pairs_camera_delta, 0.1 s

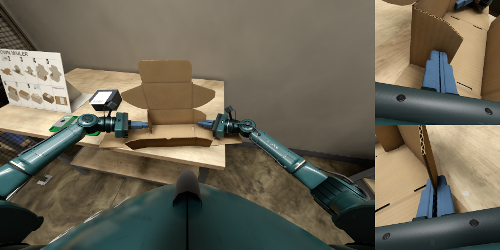R 65 -11 616, -89 -12 44, 40 -69 60, 3. L -191 0 573, 89 2 45, 31 69 -66, 0. Base. Head 0 47. Camera 470, 0 -68 -73

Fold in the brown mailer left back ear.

R: position x=+0 y=+4 z=+6 rotation rx=+0.6 ry=+0.9 rz=+0.5 grip=-3 | L: position x=+27 y=-3 z=+3 rotation rx=-0.1 ry=+0.1 rz=+0.2 grip=+5 | base forward=+0 left=+0 turn_left=+0.0 | head pan=+0.0 tilt=-0.2
